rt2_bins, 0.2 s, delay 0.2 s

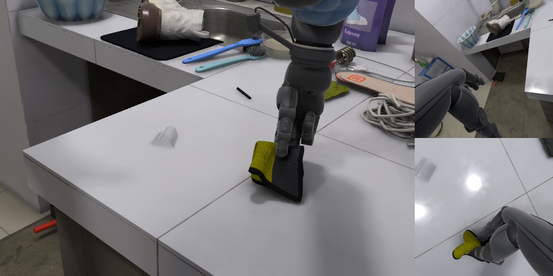R 332 -547 47, -69 29 -67, 62 -25 -74, 7, tips 16 27 124, 24 50 125, 6 51 124, -14 43 56. L 361 -41 186, 0 0 -100, -100 0 0, 96, tips 17 13 122, 29 -106 123, 6 -107 125, -18 -107 121. Camera -281 -376 409, 87 -8 -48, -7 -100 4

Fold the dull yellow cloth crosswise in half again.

0 133 126 124 129 128 128 255 128 128 128 128 128 128 128 128 128 128 128 128 128 128 128 128 128 128 0 128 128 128 128 128 128 128 128 128 128 128 128
